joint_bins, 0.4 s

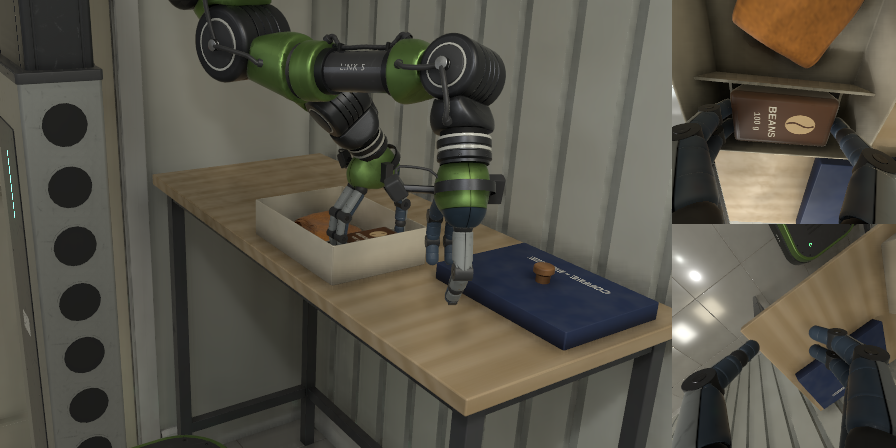R joints 72 1 96 -18 -79 -133, 198 -602 136, 12 23 -97, 45 85 26, 55, tips 0 -36 146, 12 35 146, -12 36 146. L joints -73 31 37 -44 -62 -88, 310 -285 55, 0 0 -100, 100 1 0, 102, tips 0 59 146, 12 -60 147, -12 -60 147. Torso joints 843. Base. Camera -376 -1239 497, 51 79 -34, 85 -53 3

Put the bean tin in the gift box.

128 128 128 128 128 128 110 128 128 128 128 128 128 128 128 128 128 128 128 128 128 128 228 128 150 127 128 110 127 128 108 127 128 128 128 128
